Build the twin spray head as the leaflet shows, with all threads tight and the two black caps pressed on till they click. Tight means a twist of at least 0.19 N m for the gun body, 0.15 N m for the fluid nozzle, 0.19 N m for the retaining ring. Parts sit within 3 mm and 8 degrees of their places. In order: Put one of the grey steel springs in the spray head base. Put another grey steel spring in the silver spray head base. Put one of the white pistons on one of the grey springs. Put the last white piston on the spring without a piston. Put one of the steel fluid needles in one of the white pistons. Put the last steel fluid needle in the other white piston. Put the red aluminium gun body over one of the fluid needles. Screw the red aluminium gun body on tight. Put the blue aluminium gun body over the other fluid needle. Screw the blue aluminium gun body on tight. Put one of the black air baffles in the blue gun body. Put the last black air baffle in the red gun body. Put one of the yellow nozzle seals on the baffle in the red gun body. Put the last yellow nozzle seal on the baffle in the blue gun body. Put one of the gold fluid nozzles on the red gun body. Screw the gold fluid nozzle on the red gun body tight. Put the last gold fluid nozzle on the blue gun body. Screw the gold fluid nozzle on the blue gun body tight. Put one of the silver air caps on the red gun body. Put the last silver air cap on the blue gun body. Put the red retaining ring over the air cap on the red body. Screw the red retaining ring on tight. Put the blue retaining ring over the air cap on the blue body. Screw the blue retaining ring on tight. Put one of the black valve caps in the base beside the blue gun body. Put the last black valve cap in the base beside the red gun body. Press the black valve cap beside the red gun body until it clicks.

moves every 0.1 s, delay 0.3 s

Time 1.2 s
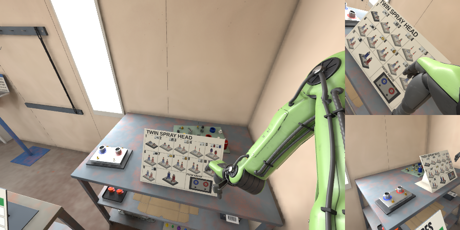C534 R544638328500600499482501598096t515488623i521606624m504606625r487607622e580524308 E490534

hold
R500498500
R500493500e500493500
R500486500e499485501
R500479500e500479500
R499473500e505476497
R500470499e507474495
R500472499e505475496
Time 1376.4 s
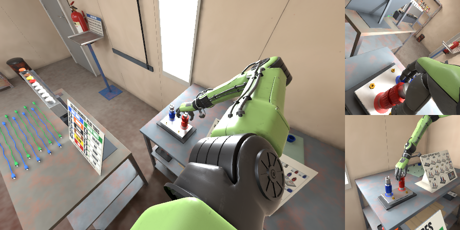C550 R521665381503600509406499535061t515509624i524585626m507585625r490540566e573560336 E448550

Rt500506500i500496500m500495500
hold
Ri500496500m500495500
Rt500504500i500495500m500495500
Rt500504500i500495500m500495500
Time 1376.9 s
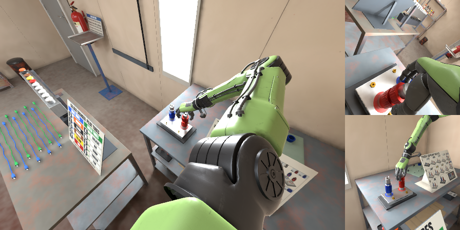C550 R521665381504599510405500532056t515511624i524583626m507582625r490540566e572560336 E448550

Ri500495500m500495500
Rt500504500i500494500m500495500
Rt500499500i500494500m500495500
Ri500494500m500499500
Ri500494500
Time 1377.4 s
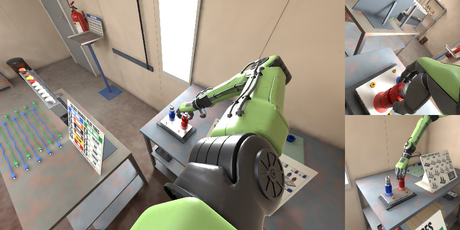C550 R521665381504599510405500532043t515517624i524576626m507575625r490540566e572560336 E448550

Rt500504500i499498499m500497499
Rt501509499i499497498m500495498r500500498
R501500500499503501500t501508499i499497499m500496499r500500497
R501501501497510502500i499496499m499496499r500500497
R500501501495515502500t501507499i499495499m499495499r500500497
R500501501494516502500r500500497
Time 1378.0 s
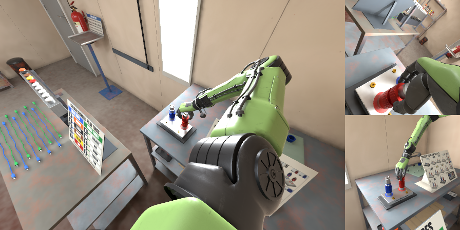C550 R521665381504599510405500532039t515517624i524571625m507573625r490540565e573560336 E448550

R501502501495516502500t501508499r500500497
R501502501495516502500i500494499m500494499r500500497
R501502501496516502500t501510498r500501497
R501503500497516501500t501511498m500494498r500501497
R501503500499516500500
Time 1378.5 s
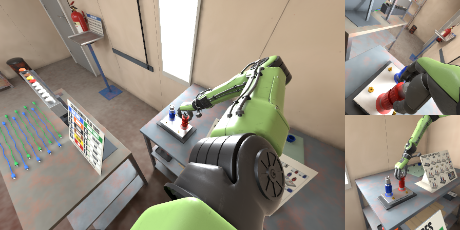C550 R521665382501600501417500555038t514518624i524570625m506572625r490540560e573560336 E448550

R500503499501516498500r500501498
R501502499502516498500t502511499
R501501499502516499500
R501501499500516500500
R501500499499516501500
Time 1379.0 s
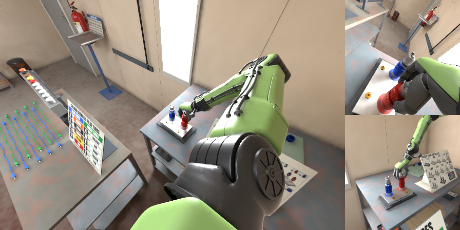C550 R520665382501600499436501577038t513518624i524570625m506572625r490542556e572559337 E448550

R501500499499516501500
R501500499499516500500
R501501499500516501500
R501501498501516502500
R502501498500516504500
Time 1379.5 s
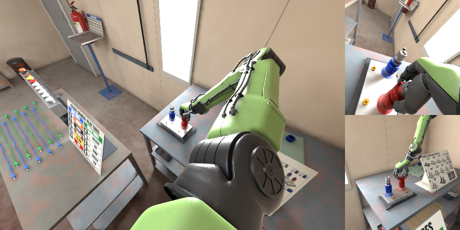C550 R521665382500600499460501592038t514519624i525570625m506573625r490542556e567556340 E448550

R502500499499516507500
R502500499499513507500t503509499i498493499m500493499r500501500
hold
Rt501505499i499496499m500496499
Rt499500500i501500500m500500499r500499500
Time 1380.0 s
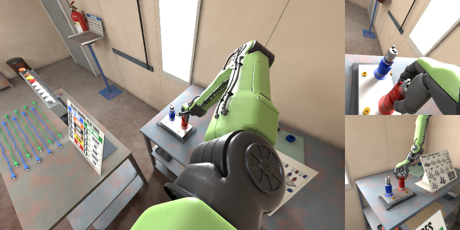C550 R521665382492600500488499599038t514519624i525571625m506573625r490542556e560553344 E448550

Rt499499500i501501500m500502500
Rt499497500i500502500m500503500
Rt499496500i500503500m500504500
Rt500492500i499510499m500508500r500499503
Rt500493500i499513499m500508500r500499505
Rt501495500i499509500r500499507
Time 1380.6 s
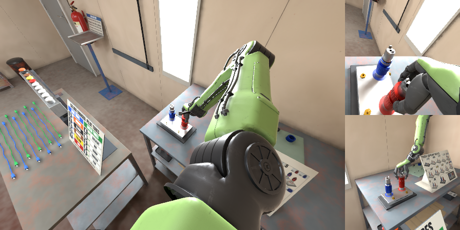C550 R521665382490600500491499600042t514517624i525573626m506575625r490542556e560553344 E448550

Ri499503500r500499506
Rr500499505
R499500500500497498500i500499500
R499500499500491494500
R499500499500486492500
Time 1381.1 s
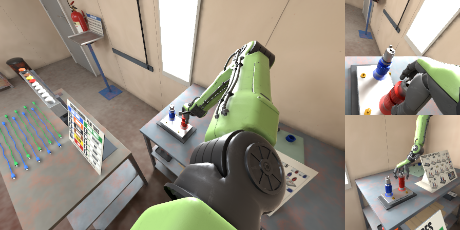C550 R521665382490600500491499600061t515509624i524586625m506584625r490540563e560553344 E448550

R499499500500484494500
R499499500500484497500
R500500500500484499500
R500501499500484500500
R500501500501484499500
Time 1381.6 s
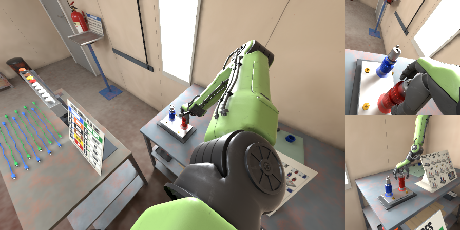C550 R521666382499600499474501597061t515509624i524585625m506584625r490540566e561553343 E448550

R499501500501484499500
R499501500500484499500
R500501500499484500500
R501500500498484502500
R501499500498484502500
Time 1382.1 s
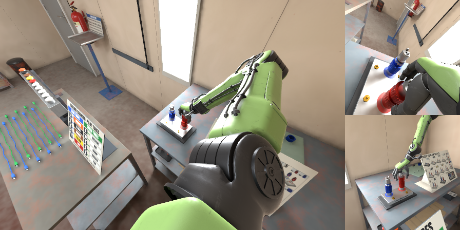C550 R521666382501600500450501586061t515509624i524585625m506584625r490540566e570558338 E448550

R500498500500484501500
R500498499502485500500
R499498499503485499500
R500498499504484498500
R500498499505484498500
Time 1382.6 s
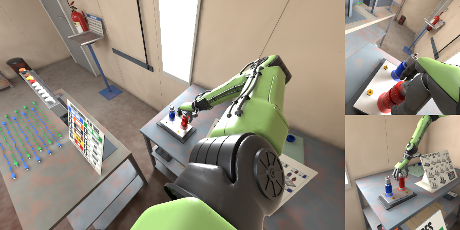C550 R521666382500600498425501566061t515509624i524585625m506584625r490540566e572559336 E448550

R500499499505484498500
R499499498506485498500
R499499499505488498500
R499499499502494499500
R500500500
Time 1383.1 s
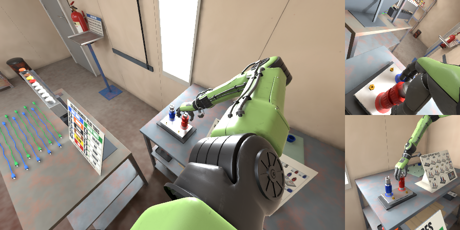C550 R521665381503600506409500543061t515509624i524585625m506584625r490540566e573560336 E448550

hold
R500500500500500500500
Rt500506500i500495500m500495500
hold
Rt500505500i500495500m500495500
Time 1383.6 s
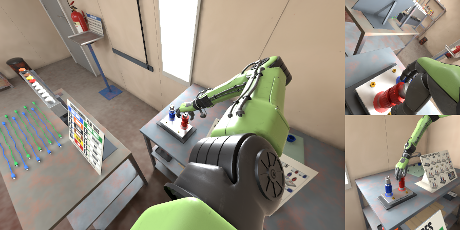C550 R521665381503599510405500532061t515509624i524585625m506584625r490540566e573560336 E448550

Rt500504500i500495500m500495500
Rt500504500i500495500
Rt500504500i500495500m500496500
Rt500504500i500495500m500496500
Rt500499500i500495500m500496500
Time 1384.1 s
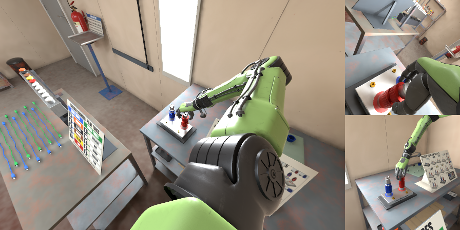C550 R521665381503599511405500532047t515515624i524578625m506577625r490540566e573560336 E448550

Ri500495500m500496500
Rt500502500i500499500m501500500
Rt500507499i499498499m500498499r500501499
Rt501512499i499496499m500496499r500500497
Rt501512499i499495499m500495499
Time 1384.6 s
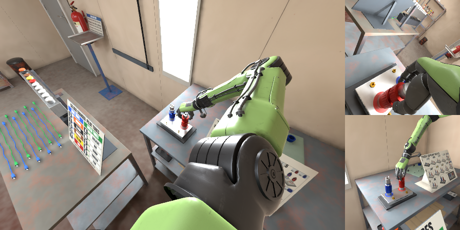C550 R521665381503599511405500532041t515516624i524571626m506573625r490540566e573560336 E448550

Ri500494499m500494499r500500497
R500500500499503500500t501511498i500493499m500493498r500500497
R500500500497509501500
R500501501495514502500i499494499r500500497
R501501501494516503500
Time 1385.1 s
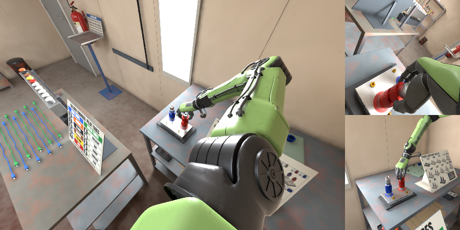C550 R521665381503599510405500532038t515519625i524572625m506573625r490540562e573560336 E448550

R501501501494516503500t502512498m500494499r500501497
R501502500495517502500
R500503500496517501500
R500503500497516501500r500501499
R500503500499516500500
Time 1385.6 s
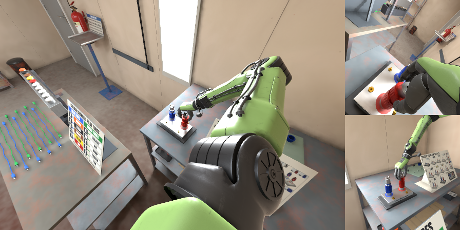C550 R521665382501600501416500555038t514519624i524571625m506572625r490541558e573560336 E448550

R500503499501516498500
R500502499502516497500t503512498r499501499
R500501499501516499500
R501500499500516501500
R501499499499516502500
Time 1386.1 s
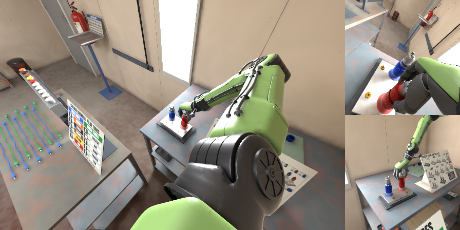C550 R520665382501600499436501577038t514518624i524571625m506572625r490542556e571559338 E448550

R500499499499516501500
R500500499499516500500
R500500499500516500500
R500500498501516502500
R500500498501516504500
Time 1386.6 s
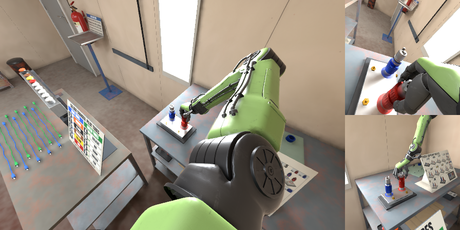C550 R521665382500600499460501592038t514519624i524571625m506572625r489543556e567556339 E448550

R501500499500516507500
R501500499499512507500t504511499m499493498
hold
R500500499500502501500t501505499i499497499m500497499
Rt499500500i500499500m501500500
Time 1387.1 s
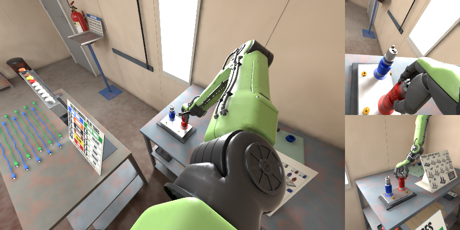C550 R521665382492600500488499599038t514519624i524571625m506573625r489543556e559552344 E448550

Rt498498500i500501500m501502500
Rt499497500i500502500m500503500
Rt499496500i500503500m500504500
Rt500492500i500510500m500508500r500499502
Ri500510500m500509500r501498506
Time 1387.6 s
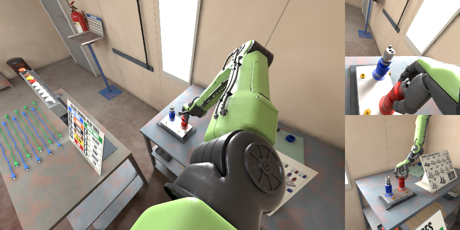C550 R521665382490600500491499600041t515517624i524573626m506575625r489543556e559552344 E448550

Rr501498508
hold
Rr500500504
R499500500500496498500
R499500500500490494500r500500502
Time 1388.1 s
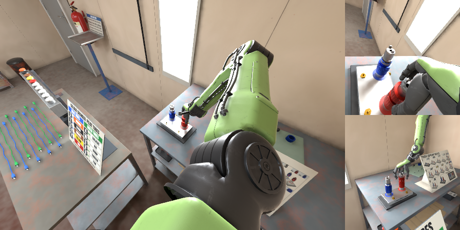C550 R521665382490600500491499600059t514510624i524584626m506584625r490541561e559552344 E448550

R498500500500486493500
R498500500500484494500
R499499499500484497500
R500499499500484499500
R501500499500484500500
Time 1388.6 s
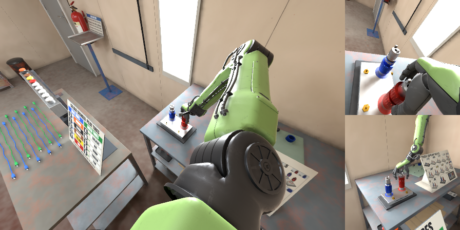C550 R521665382498600499477501597061t514509624i524584626m506585625r490541566e559552344 E448550

R500501500501484499500
R499501500501484499500
R499501501501484499500
R499501500499485500500
R501501500498485502500
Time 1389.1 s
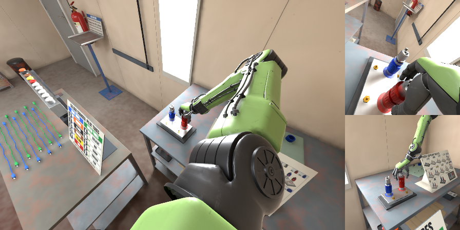C550 R521666382501600499450501586061t514509624i524585626m506585625r490541566e569557339 E448550

R501500500498484502500
R500498500500484501500
R499498500501484500500
R500499499503484499500
R500499498504484498500
